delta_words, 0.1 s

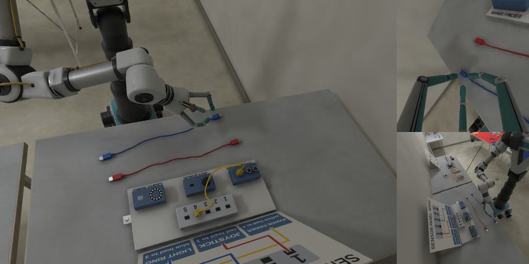R 89 649 489, 65 70 28, -64 71 -29, 30, tips 0 -21 200, 19 11 199, -18 11 199. Camera 1503, 7 84 53, 100 -9 0

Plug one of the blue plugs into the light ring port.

R right 1 down 3 away 1 tipaway 1 cw 1 open 1t500500500i500500500m500500500
